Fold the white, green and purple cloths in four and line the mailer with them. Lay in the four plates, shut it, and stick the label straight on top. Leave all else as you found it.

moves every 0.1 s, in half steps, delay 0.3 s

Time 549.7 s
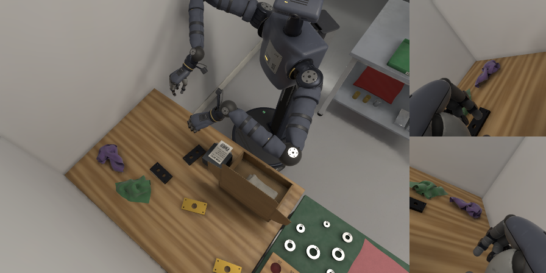C564 R449791455485596475418474449013t515527624i515566625m507544574r490541566l479539559e479722556 L473785401475597504596524514013t516473624i515433625m507456574r490459566l479461559e573763356

L517514446495506496500e528548510
L518516447494504498500e528542510
L520516451494504498500e526536509
L519512459495504496500e522528508
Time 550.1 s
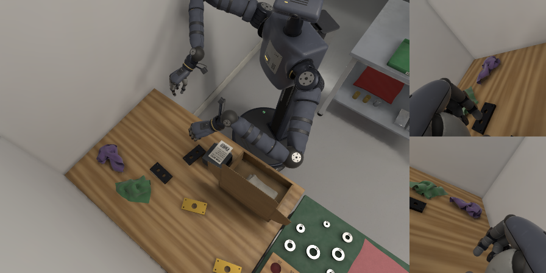C564 R449791455485596474418474449013t515527624i515566625m507544574r490541566l479539559e479722556 L476788390477597502597522507013t516473624i515433625m507456574r490459566l479461559e579774358

L516510469497502497500e515520507
L510508479e512512505
Le506506502
hold
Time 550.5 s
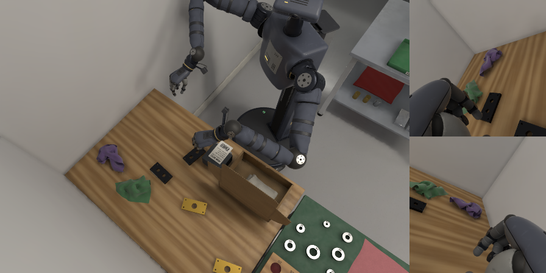C564 R449791455485596475418474449013t515527624i515566625m507544574r490541566l479539559e479722556 L480791380479598500598521504013t516473624i515433625m507456574r490459566l479461559e584781360

hold
hold
hold
hold
L500498503
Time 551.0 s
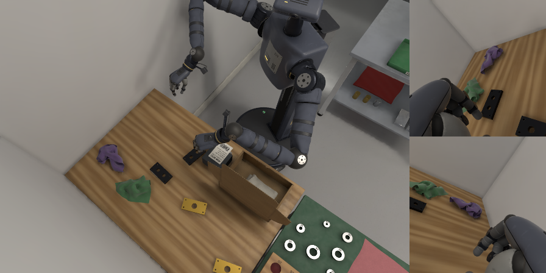C564 R449791455485596475418474449013t515527624i515566625m507544574r490541566l479539559e479722556 L480791379479598500598521504013t516473624i515433625m507456574r490459566l479461559e584781360

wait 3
R504500498500498500500
R520500488499494504500e497510500
R546498473498484509500e492532501
R569492462494476513500e488550498
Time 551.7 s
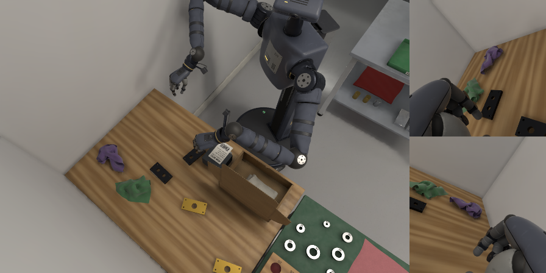C564 R449791455486596474419474448013t515527624i515566625m507544574r490541566l479539559e479722556 L480791380479598500598521504013t516473624i515433625m507456574r490459566l479461559e584781360

R586478454488472521500e488562498
R596460455481470526500e490574502
R595442462475474529500e493580502
R582428475470480530500e499578507 L500500500e500496500
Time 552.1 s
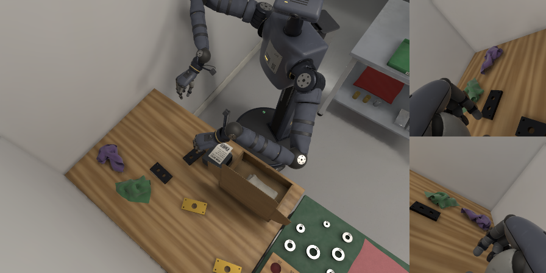C564 R462789447480592468431463438013t515527624i515566625m507544574r490541566l479539559e477731555 L480791380479598500598521504013t516473624i515433625m507456574r490459566l479461559e584781360

R566424490468486525500e502572510 Le498504499
R547430500472492521500e506560508
R530448505480496514500e506544505
R515472504488498508500
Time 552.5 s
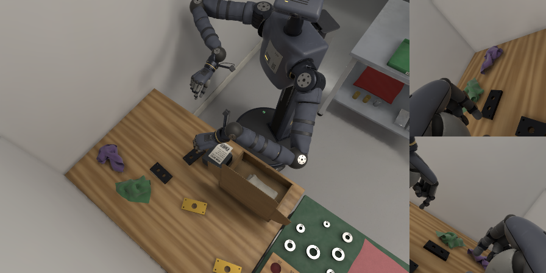C564 R480774440468579447451438438013t515527624i515566625m507544574r490541566l479539559e476747557 L480791380479598500598521504013t516473624i515433625m507456574r490459566l479461559e584781360

R504492501495500503500
hold
R500500500
hold
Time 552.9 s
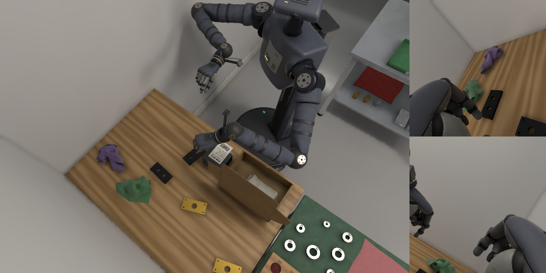C564 R484766441464570439457429444013t515527624i515566625m507544574r490541566l479539559e477753558 L480791380479598500598521504013t516473624i515433625m507456574r490459566l479461559e584781360

hold
hold
Le491522514
Le481548531
Le474560543
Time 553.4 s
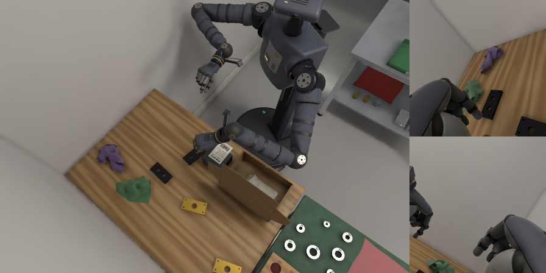C564 R484766441464570439457429444013t515527624i515566625m507544574r490541566l479539559e477753558 L480791380479598500598521504013t516473624i515433625m507456574r490459566l479461559e584781360

Le469558549
Le465556554
Le462552557
Le458548562
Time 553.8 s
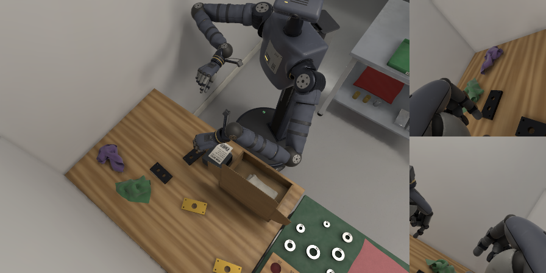C564 R484766441464570439457429444013t515527624i515566625m507544574r490541566l479539559e477753558 L480791380479598500598521504013t516473624i515433625m507456574r490459566l479461559e579793368

Le456542565
Le455536566
Le468522547
hold
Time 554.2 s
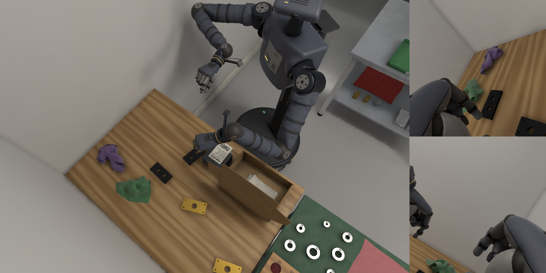C564 R484766441464570439457429444013t515527624i515566625m507544574r490541566l479539559e477753558 L480791380479598500598521504013t516473624i515433625m507456574r490459566l479461559e571803382

hold
hold
Re502514501
Re508546496
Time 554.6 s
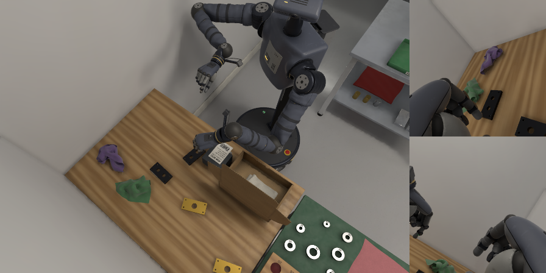C564 R484766441464570439457429444013t515527624i515566625m507544574r490541566l479539559e477753558 L480791380479598500598521504013t516473624i515433625m507456574r490459566l479461559e567806388

Re514574496
Re519582493
Re523584491
Re527584486
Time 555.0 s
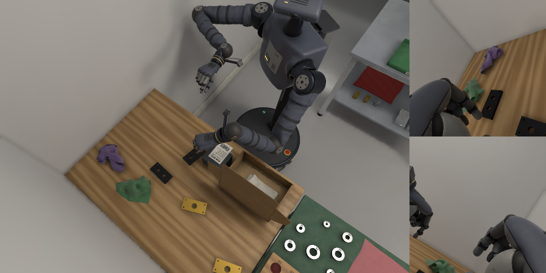C564 R484766441464570439457429444013t515527624i515566625m507544574r490541566l479539559e478762557 L480791380479598500598521504013t516473624i515433625m507456574r490459566l479461559e567806387

Re531584482
Re538584477
Re543584471
Re548582468
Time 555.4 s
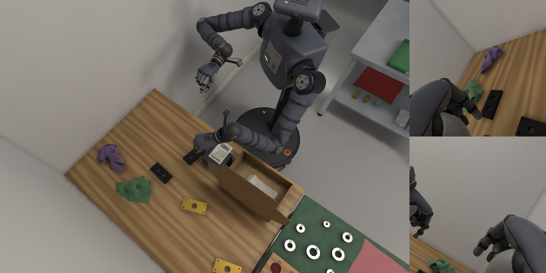C564 R484766441464570439457429444013t515527624i515566625m507544574r490541566l479539559e484779555 L480791380479598500598521504013t516473624i515433625m507456574r490459566l479461559e567806387

Re554578461
Re559574455
Re564572449
Re568566445
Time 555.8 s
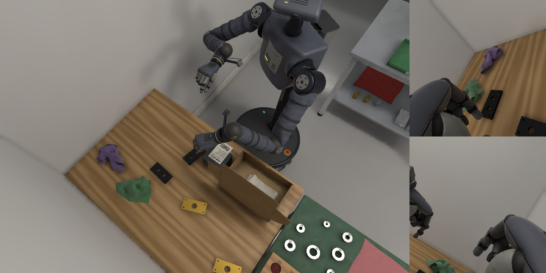C564 R484766441464570439457429444013t515527624i515566625m507544574r490541566l479539559e494797548 L480791380479598500598521504013t516473624i515433625m507456574r490459566l479461559e568806387

Re573560438
Re578552435
Re562536448
hold
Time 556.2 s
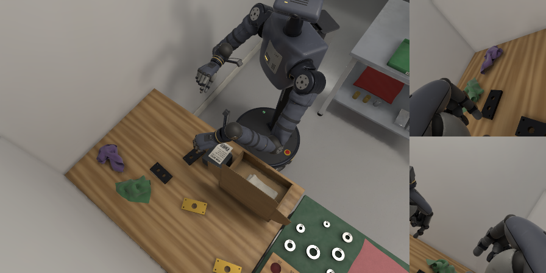C564 R484766441464570439457429444013t515527624i515566625m507544574r490541566l479539559e508811536 L480791380479598500598521504013t516473624i515433625m507456574r490459566l479461559e567806387

hold
hold
hold
hold
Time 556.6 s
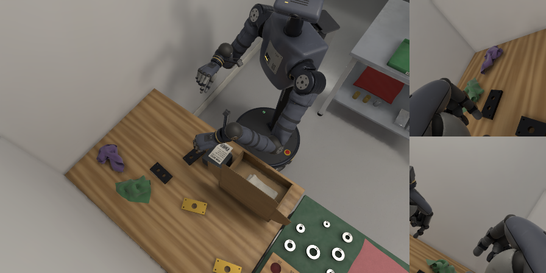C564 R484766441464570439457429444013t515527624i515566625m507544574r490541566l479539559e516816529 L480791380479598500598521504013t516473624i515433625m507456574r490459566l479461559e567806387

B500500492
B500500477
L497500503 B500500458
R498500506 L496498505498502499500 B500500445
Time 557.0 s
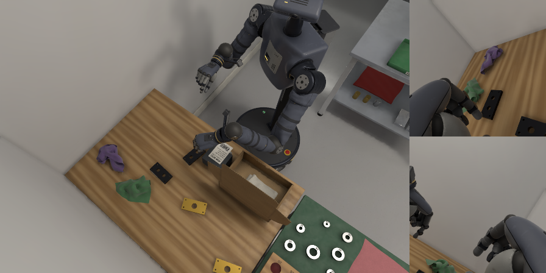C564 R483766441463570439457429444013t515527624i515566625m507544574r490541566l479539559e516816530 L479791380479598500598521504013t516473624i515433625m507456574r490459566l479461559e567806388

R498500506 L498498506 B500500439
B500500441
B500500450
B500500466
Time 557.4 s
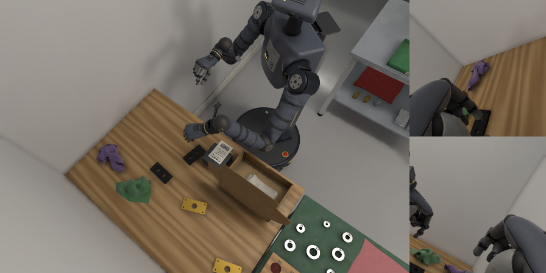C564 R477766459455570445449429452013t515527624i515566625m507544574r490541566l479539559e522816541 L464791399480598503597520488013t516473624i515433625m507456574r490459566l479461559e551806393

B500500484
R501500496 L502500494 B505500497
B515500501
B527500501
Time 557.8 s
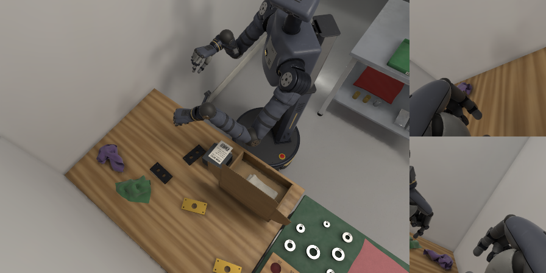C564 R474766472449570450444429458013t515527624i515566625m507544574r490541566l479539559e528816549 L455791414480598504595520478013t516473624i515433625m507456574r490459566l479461559e541806398

B538500501
B548500501
B555500500
B561500500
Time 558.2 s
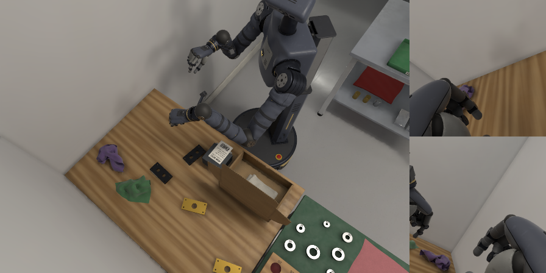C564 R465766470449570450444429457013t515527624i515566625m507544574r490541566l479539559e518816547 L445791412480598505595521478013t516473624i515433625m507456574r490459566l479461559e531806396

B564500500
B566500500
B565500500
B562500500
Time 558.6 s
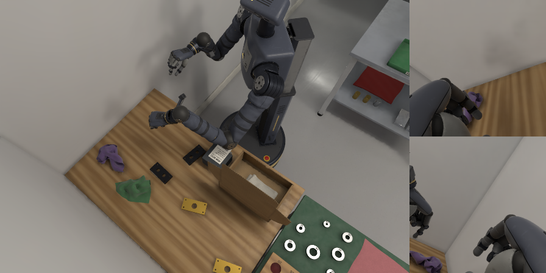C564 R439766467449570450444429457013t515527624i515566625m507544574r490541566l479539559e493816544 L420791408480598505595520478013t516473624i515433625m507456574r490459566l479461559e506806393

B557500500
B550500500
B540500500
B529500499
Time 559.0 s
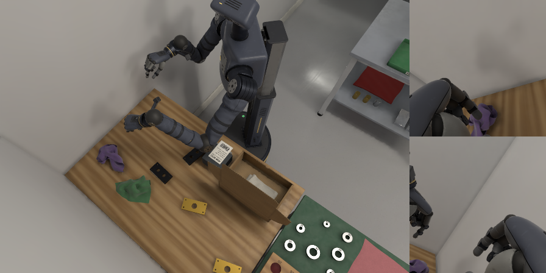C564 R412767463449570450444429457013t515527624i515566625m507544574r490541566l479539559e466816540 L392791405480598505595520478013t516473624i515433625m507456574r490459566l479461559e479806390

B518500499
hold
hold
L506498500t499501500i500498500 B500500500
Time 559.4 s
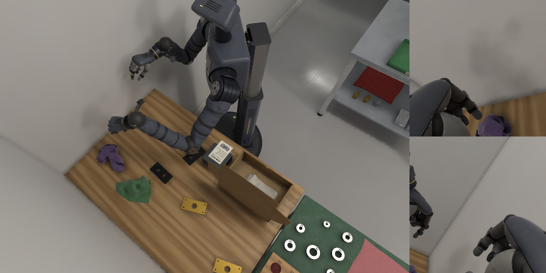C564 R398767462449570450444429457013t515527624i515566625m507544574r490541566l479539559e453816539 L378791403481598505595520478013t516473624i515433625m507456574r490459566l479461559e465806388

L502502491t499510500i500490500
L497508479500500497500t500510500
L498516459500502497500
L502520442498504496500
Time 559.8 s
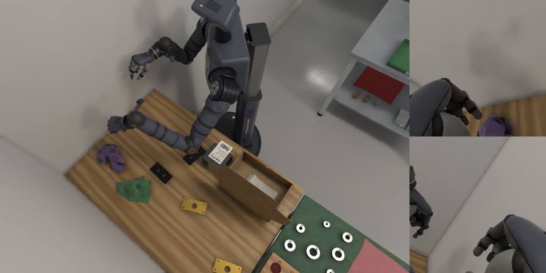C564 R399766462449570450444429457013t515527624i515566625m507544574r490541566l479539559e452816539 L379791403480598505595521478018t515476624i515430625m507456574r490459566l479461559e465806388

L506524431498504496500t500501500
L504526430498502496500
L501530433500502494500
L502530436500504494500
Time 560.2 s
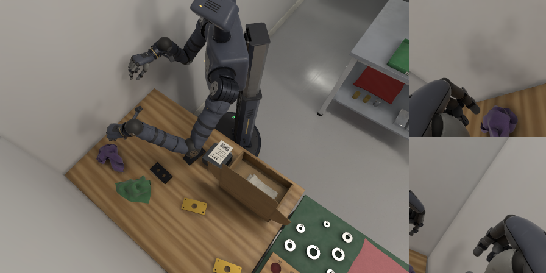C564 R398766462449570450444429457013t515527624i515566625m507544574r490541566l479539559e452816539 L379795391483598504595517475028t515483624i515424625m507456574r490459566l479461559e468805383

L503532437498504496500
L504532436498504496500
L505536439497504495500
L503538440497504495500
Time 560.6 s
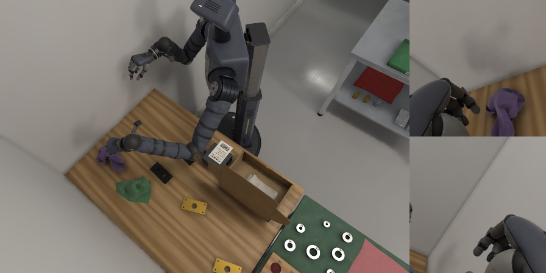C564 R398766462449570450444429457013t515527624i515566625m507544574r490541566l479539559e452816539 L379802377487599504595514473029t515483624i515424625m507456574r490459566l479461559e472803377

L506542440498504496500e506494490
L506540440498504496500
L504542443498504496500
L503540447498504496500
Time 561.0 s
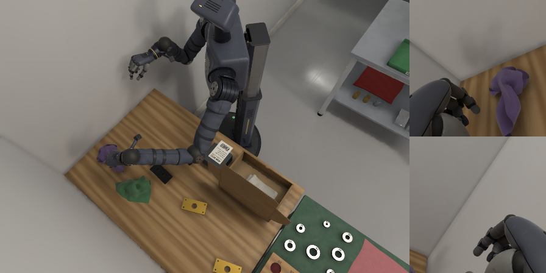C564 R398766462449570450444429457013t515527624i515566625m507544574r490541566l479539559e452816539 L381810364491600503595510470029t515483624i515424625m507456574r490459566l479461559e474801374

L501532462498502496500
L501518477
L501506490498500499500
hold
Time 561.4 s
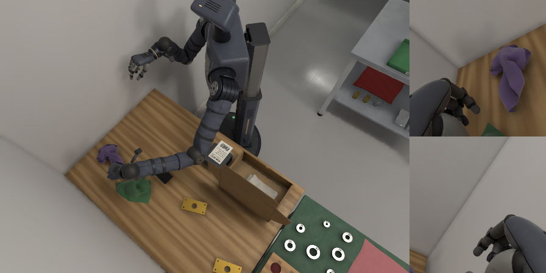C564 R398766462449570450444429457013t515527624i515566625m507544574r490541566l479539559e452816539 L381819353494600502594506467029t515483624i515424625m507456574r490459566l479461559e473798371

hold
hold
L496504499500504500500
L490508497500506497500
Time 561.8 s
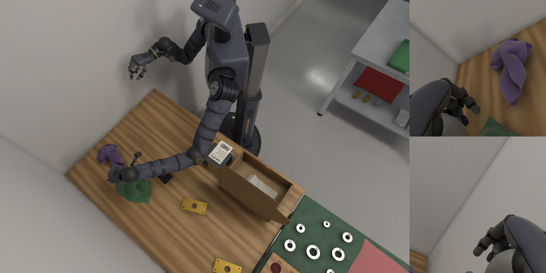C564 R398766462449570450444429457013t515527624i515566625m507544574r490541566l479539559e452816539 L381820351495600502594505467029t515483624i515424625m507456574r490459566l479461559e473798371

L478516495498512496500
L471524494497516495500
L470530493497516495500
L472532492498514496500
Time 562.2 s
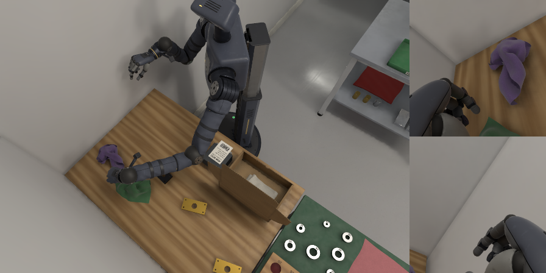C564 R398766462449570450444429457013t515527624i515566625m507544574r490541566l479539559e452816539 L379822351497600501593504462029t515483624i515424625m507456574r490459566l479461559e470796371

L477532493498512499500
L480534496498508499500
L485538496498504499500
L490538497
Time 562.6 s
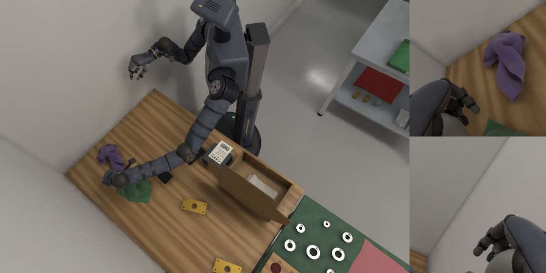C564 R398766462449570450444429457013t515527624i515566625m507544574r490541566l479539559e452816539 L373828349500600500588500452029t515483624i515424625m507456574r490459566l479461559e461789372

L493540499
L496538499
L498528499
L497518500
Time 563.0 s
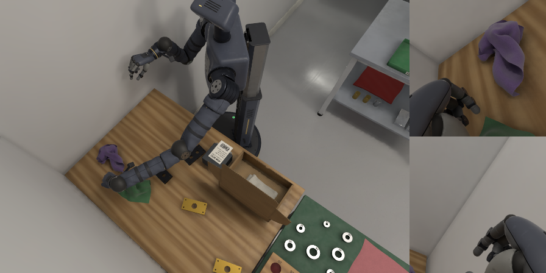C564 R398766462449570450444429457013t515527624i515566625m507544574r490541566l479539559e452816539 L370837349501600500587499451029t515483624i515424625m507456574r490459566l479461559e457787374

hold
L500502500
hold
hold
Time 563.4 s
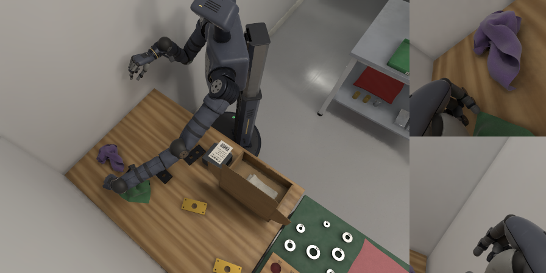C564 R398766462449570450444429457013t515527624i515566625m507544574r490541566l479539559e452816539 L370841348500600500587500451029t515483624i515424625m507456574r490459566l479461559e456786374

hold
L500502500
hold
L499502502
L500504500
L502504501
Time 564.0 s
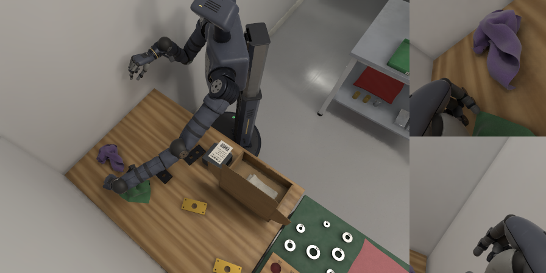C564 R398766462449570450444429457013t515527624i515566625m507544574r490541566l479539559e452816539 L370842348500600500587499451029t515483624i515424625m507456574r490459566l479461559e456786374

L500502500
L500504500
hold
L502504501
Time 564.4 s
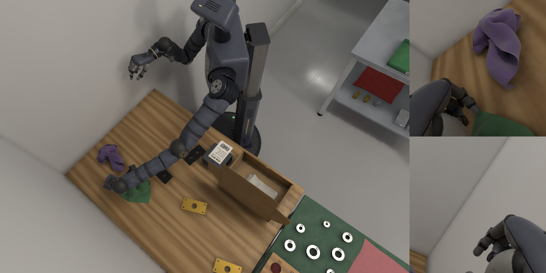C564 R398766462449570450444429457013t515527624i515566625m507544574r490541566l479539559e452816539 L370843348500600500587499451029t515483624i515424625m507456574r490459566l479461559e456786375

hold
L500504500
hold
hold
Lt500495500i500504500
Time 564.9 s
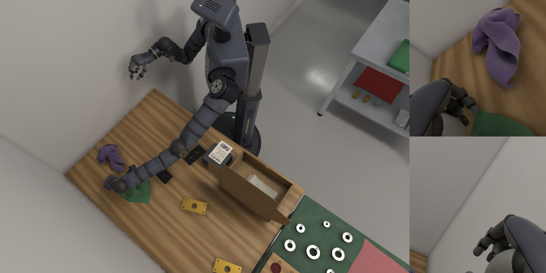C564 R398766462449570450444429457013t515527624i515566625m507544574r490541566l479539559e452816539 L370843348500600500587499451029t515483624i515424625m507456574r490459566l479461559e455786375

Lt500488500i500512500
Lt500488500
Lt500489500
Lt501488497i502512497m500500499r500500499
Lt502476491i504524491m500500497r500500497l501499498
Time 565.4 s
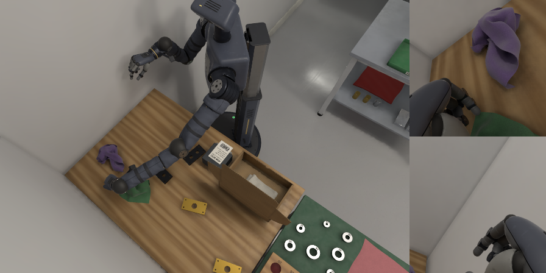C564 R398766462449570450444429457013t515527624i515566625m507544574r490541566l479539559e452816539 L370843348501600499587499451019t515477625i515431625m507456574r490459566l479461559e455786375

Lt504468486i506531485
Lt503476489i504521489m500500497r500500497l501499497
L502502501i504520490m500500497r500500497
Lt503479491i504519491m500500497r500500497l500500498
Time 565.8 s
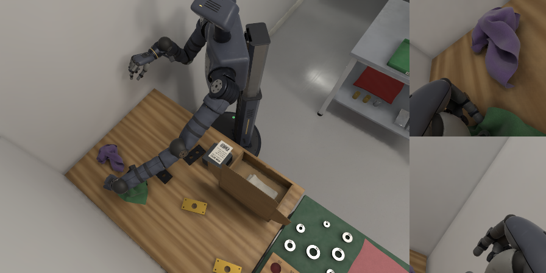C564 R398766462449570450444429457013t515527624i515566625m507544574r490541566l479539559e452816539 L370843348501600500587499451000t516461621i517448621m507456572r490459564l479461558e455786375

Lt502483493i503516493m500500497r500500497l500500498
Lt501488496i502511496m500500497l500500498
Lt501493498i501507498m500500497r500499497l500499498
L500502500t501496500i501504500m500500497l500499498
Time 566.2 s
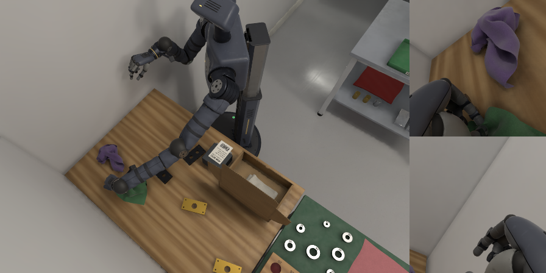C564 R398766462449570450444429457013t515527624i515566625m507544574r490541566l479539559e452816539 L370843348500600500587500451000t516460621i517447622m507456568r490459561l479460555e456787375

Lt500498500i500502500m500500497r500499497l500499498
Lt500499500m500499498r500499498
Lt500498500m499500500r500499500
Lt501492498i501507498m500500501l500500501
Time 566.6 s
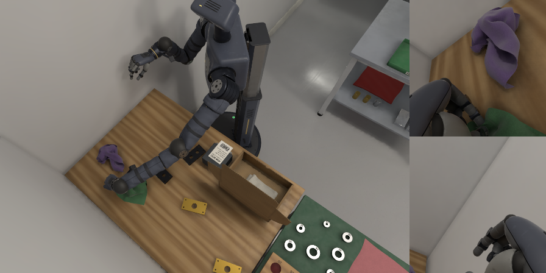C564 R398766462449570450444429457013t515527624i515566625m507544574r490541566l479539559e452816539 L370843349500600500587500451000t515461623i517447624m507456565r490459558l478459552e455786375

Lt501488496i502512496
L501502498t501488495i502512495m500500499r499499499l500499500
Lt501487495i502513495
Ll500500499
hold
L500504500m500499499
hold
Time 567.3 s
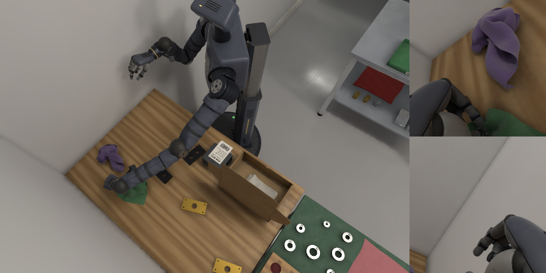C564 R398766462449570450444429457013t515527624i515566625m507544574r490541566l479539559e452816539 L370843348500600500587500451000t515461623i517448624m507455563r490457556l478458551e456787375

hold
L501498498
L501488498
L503474500500498500500t501486495
L504462501500496500500t502486495
L507458501500496500500
L507456501502496501500
